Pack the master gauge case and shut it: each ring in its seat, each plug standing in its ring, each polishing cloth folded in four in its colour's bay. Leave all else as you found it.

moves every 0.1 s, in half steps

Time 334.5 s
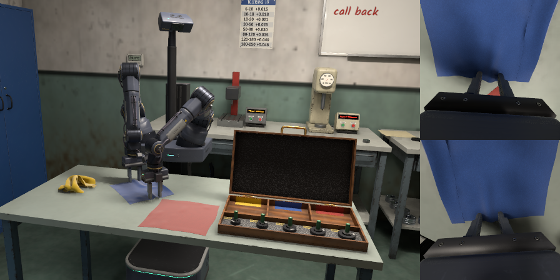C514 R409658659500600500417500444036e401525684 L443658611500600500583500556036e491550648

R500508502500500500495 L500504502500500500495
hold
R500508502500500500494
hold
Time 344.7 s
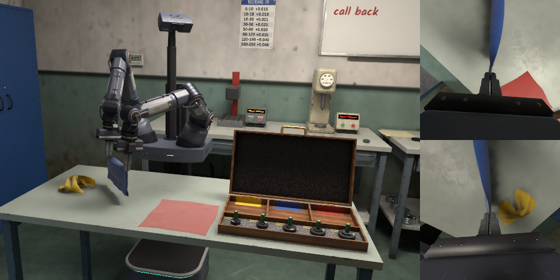C514 R382621642491599494418490444002e385510704 L416621594491599495582510556002e477546650

hold
hold
hold
hold
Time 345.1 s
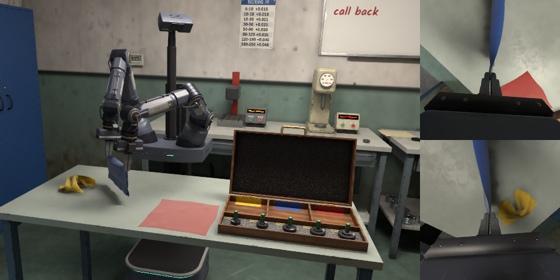C514 R382621642491599494418490444002e385510704 L416621594491599495582510556002e477546650

hold
hold
hold
hold
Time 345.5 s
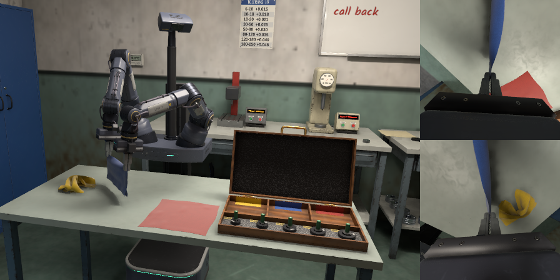C514 R382621642491599494418490444002e385510704 L416621594491599495582510556002e477546650

hold
hold
hold
hold
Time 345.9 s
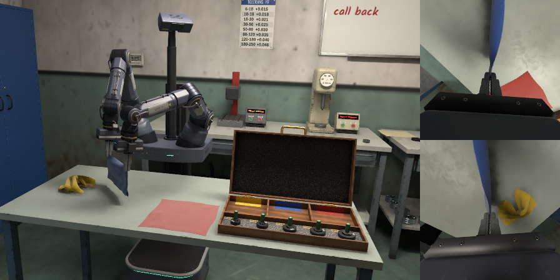C514 R382621642491599494418490444002e385510704 L416621594491599495582510556002e477546650

hold
hold
R503508503 L501506504
R503518503499500502500 L503516503499500502500
R505530505 L505530505497500503500
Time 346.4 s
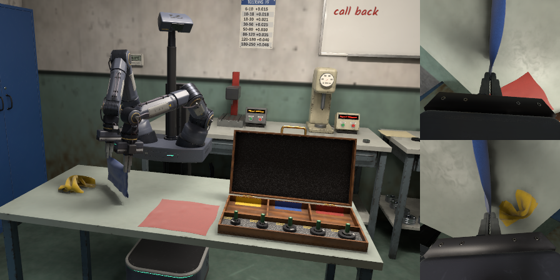C514 R382624642490599494418489444002e386510703 L416623594490599494582511556002e477547650

R508536506497500505500 L508536506497500505500
R512534507495500505500 L511534510497500505500
R517528510494500508500 L515530513496500507500
R520522514494500508500 L520522516494500508500
